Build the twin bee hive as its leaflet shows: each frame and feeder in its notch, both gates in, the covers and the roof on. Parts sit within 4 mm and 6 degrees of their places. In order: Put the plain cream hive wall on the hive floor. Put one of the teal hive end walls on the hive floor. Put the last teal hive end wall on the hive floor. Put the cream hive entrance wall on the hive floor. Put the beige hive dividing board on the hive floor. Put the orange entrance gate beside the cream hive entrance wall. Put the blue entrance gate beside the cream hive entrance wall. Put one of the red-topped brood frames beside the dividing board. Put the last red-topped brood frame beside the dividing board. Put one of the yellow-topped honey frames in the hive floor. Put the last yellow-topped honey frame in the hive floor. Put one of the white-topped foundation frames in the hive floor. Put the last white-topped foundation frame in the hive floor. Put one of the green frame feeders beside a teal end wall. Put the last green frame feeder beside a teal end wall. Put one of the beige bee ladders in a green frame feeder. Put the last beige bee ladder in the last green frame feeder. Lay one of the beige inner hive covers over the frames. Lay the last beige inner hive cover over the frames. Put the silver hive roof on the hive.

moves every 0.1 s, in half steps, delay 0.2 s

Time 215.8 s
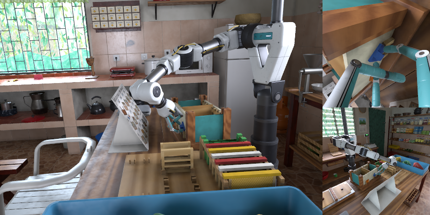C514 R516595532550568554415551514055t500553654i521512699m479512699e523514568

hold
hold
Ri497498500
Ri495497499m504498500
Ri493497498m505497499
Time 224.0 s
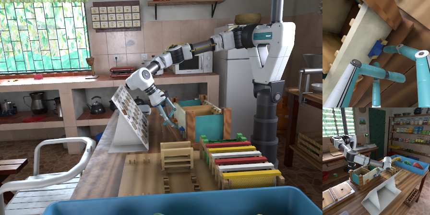C514 R510593535558581508421559481055t500553654i521513700m479513700e514513607

hold
hold
R502482498e498486500
R502460498
R500430498
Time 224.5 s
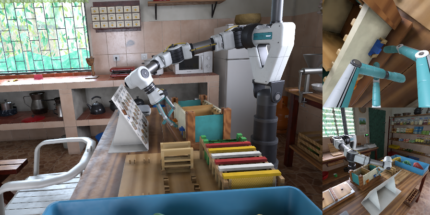C514 R510592535558581508421559481055t500553654i521513700m479513700e514512606

R502408498
R502390498
R504384498
R506386500
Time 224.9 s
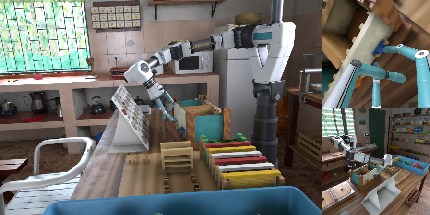C514 R510584535558581508421559481055t500553654i521513700m479513700e513507607

R506394500
R504414504
R504436502
R502460500
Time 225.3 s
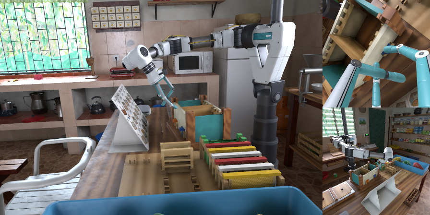C514 R510566535558581508421558481055t500553654i521513700m479513700e512499610

hold
hold
hold
hold
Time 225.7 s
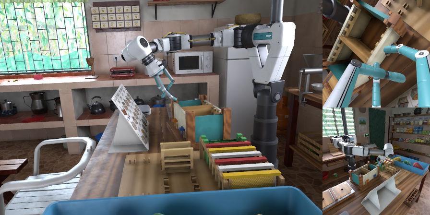C514 R510558535558581508421559481055t500553654i521513700m479513700e512496610

hold
R504498500 B499506500
B498518500
B497532500
B496544500
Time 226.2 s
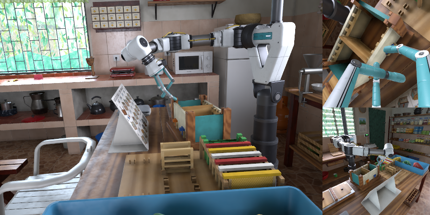C514 R510558535558581508421559481055t500553654i521513700m479513700e512496609

B494554501
B493561501
B493565501
B493566500
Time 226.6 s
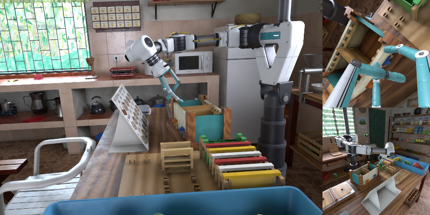C514 R518558521558581508421559481055t500553654i521513700m479513700e520496593

B493564500
B493560501
B494554501
B495546501
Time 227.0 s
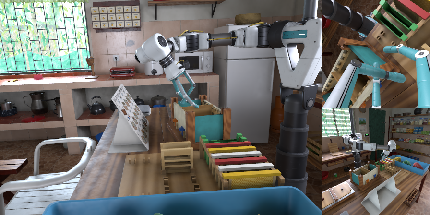C514 R532558495558581509421559481055t500553654i521513700m479513700e534496570

B497535500
B498523500
R500498506
hold
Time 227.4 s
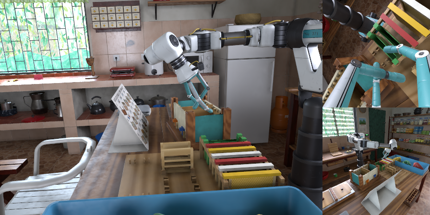C514 R542558478558581509421559481055t500553654i521513700m479513700e543496554

hold
hold
hold
hold
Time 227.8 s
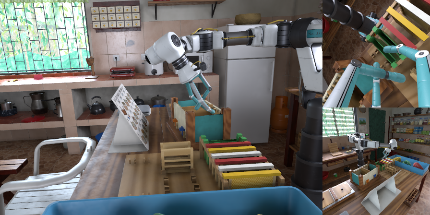C514 R542558477558581509421559481055t500553654i521513700m479513700e544496553

R510488490500508504500t500473526i493495500m507495500 B500500500
R512480490500518506500t500434542i498498500m502498500
R514486492500534512500t500440534i503502500m497502500
R518498492502548516500t500455516
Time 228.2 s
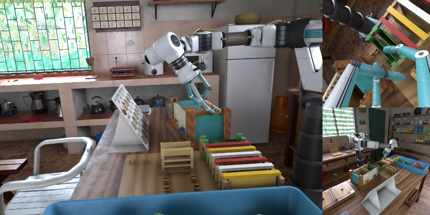C514 R543558477558581508421559481047t500546663i519511700m481511700e544496552

R522514488502558520500
R526522485504564522500
R528526483506566522500
R528526481508568522500
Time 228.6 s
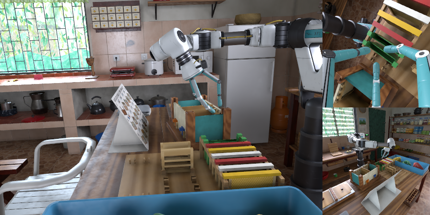C514 R544557475552585497415552500037t500476699i522513700m478513700e545495561

R526528481510568522500e507484540
R526528479512568520500e505480526
R526528479512568518500e504476516
R527528477514568518500
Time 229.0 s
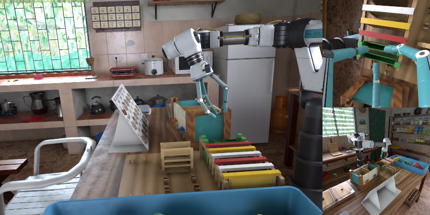C514 R547562472537591484415541533038t500475700i522513700m478513700e546494570

R527528477516568516500
R527528475518568516500
R527528475520568512500
R525528473520568512500
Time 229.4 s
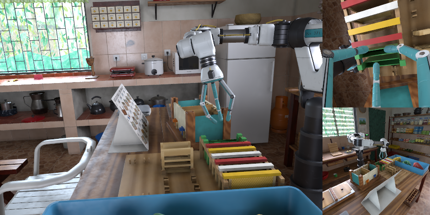C514 R549568468521596480429529565038t500475700i522513700m478513700e546490570

R525528473522568510500
R525528473522568508500
R523530472522564506500
R519532474520558504500
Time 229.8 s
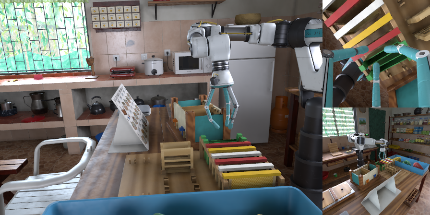C514 R552573465508599485456517588038t500475700i522513700m478513700e545486561

R514536480516546502500
R512538488512532500500e499508458
R508528494506520500500
hold
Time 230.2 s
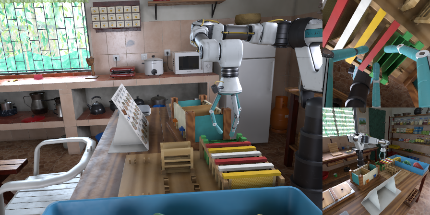C514 R555578461502600495487505599038t500475700i522513700m478513700e544485549

hold
hold
hold
R502516506
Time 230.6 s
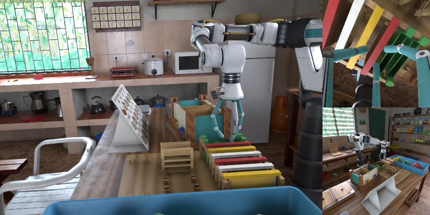C514 R555582461502600497496503600038t500475700i522513700m478513700e544486546

R502532514
R502544514
R504544510500498500500
R504530504
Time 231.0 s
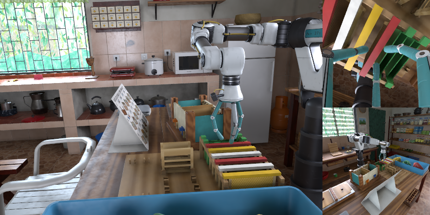C514 R555585462502600497496503600038t500475700i522513700m478513700e544487546

hold
hold
hold
hold
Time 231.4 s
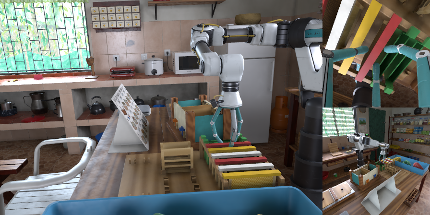C514 R555589463502600497495503600038t500475700i522513700m478513700e544490547

Rt500512500i491495500m509495500
hold
hold
Rt500508499i496496499m504496499
Rt500512497i495494498m506493498
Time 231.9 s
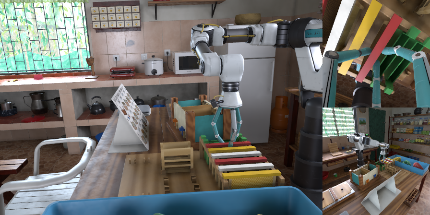C514 R555589463502600497495503600023t500482700i515510700m485510700e544490547

Rt500515496i494491497m507491497
R502500500t500517494i493489496m508489496
Rt500520494i492487496m508487496
Rt500522492i492485495m509485495
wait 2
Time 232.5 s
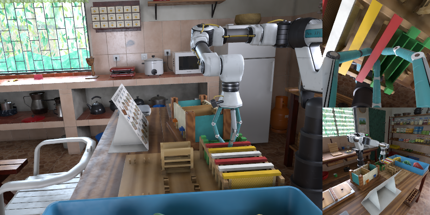C514 R555590463502600497495503600020t500484700i514510700m486510700e544490547

hold
R504476500
R504454500
R504428498
R504412500
R502398500
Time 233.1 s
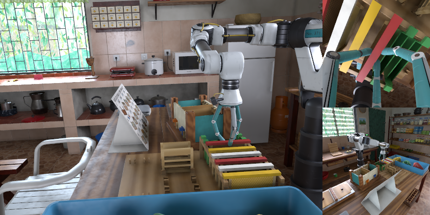C514 R555586463502600497495503600020t500484700i514510700m486510700e544489547

R500388502
R498378516502500500500e507440530
R495370534e511434548
R491376564502498500500e514440574
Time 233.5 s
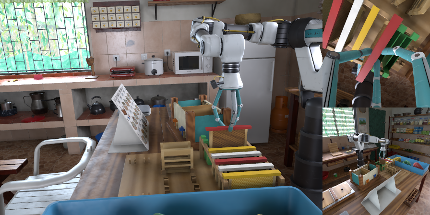C514 R555571464502600497495503600020t500484700i514510700m486510700e545482550

R486388590500496500500e520450600
R484410612
R481428628502496500500
R481442636502494500500
